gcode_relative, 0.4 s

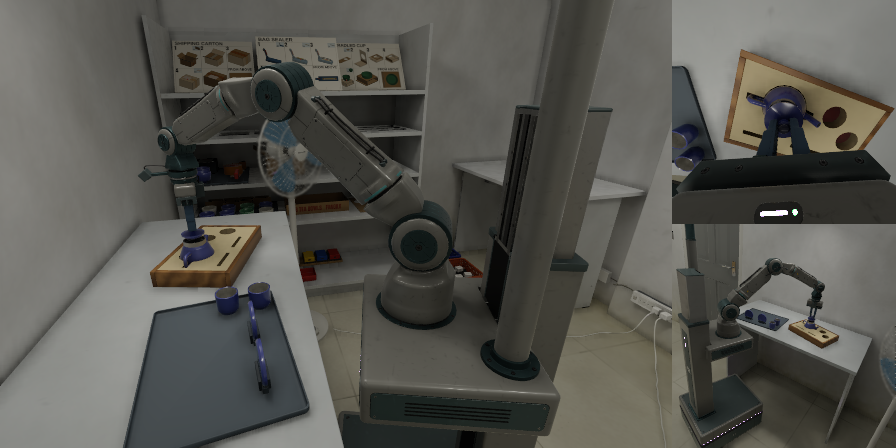R 638 -197 910, 0 0 -100, 47 -88 0, 17. Base. Camera 164 627 1244, 9 -93 -36, -100 -9 -1

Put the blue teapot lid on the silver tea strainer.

G91 G1 X-1.0 Y-0.3 Z-6.1 A-0.3 B-0.1 C0.0 S0.0
